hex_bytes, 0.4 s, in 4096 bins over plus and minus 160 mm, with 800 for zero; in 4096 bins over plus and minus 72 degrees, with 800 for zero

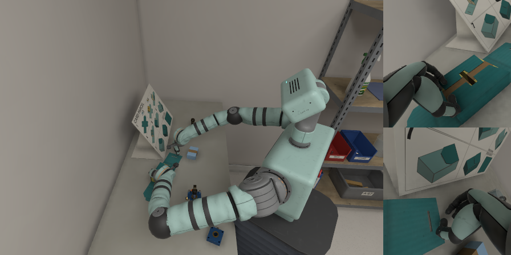R -65 948 948, 4 99 -13, -32 14 94, 5, tips 15 27 90, 15 52 91, 5 37 62. L -145 926 745, 16 93 34, 89 1 -46, 15, tips 14 -20 90, 14 -59 91, 6 -37 63. Base. Camera 958, 2 62 78, 100 -3 0

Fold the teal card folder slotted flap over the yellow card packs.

81681F878800800800F1080080080080080080080080080080D8177FC800800800C457FF80880D800800800800800800800800800
